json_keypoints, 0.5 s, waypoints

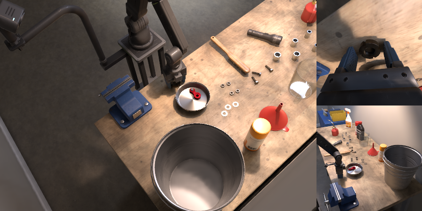R 320 -37 21, 0 0 -100, 26 97 0, 62. Camera 897 -462 1067, -44 24 -87, 62 78 -10
{"arm": {"points": [319.3, -37.1, 140.9, 309.3, -76.7, 20.9, 330.3, 2.2, 20.9]}}

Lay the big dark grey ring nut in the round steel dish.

{"arm": {"points": [319.4, -36.7, 136.6, 312.8, -63.9, 16.6, 326.8, -9.8, 16.6]}}
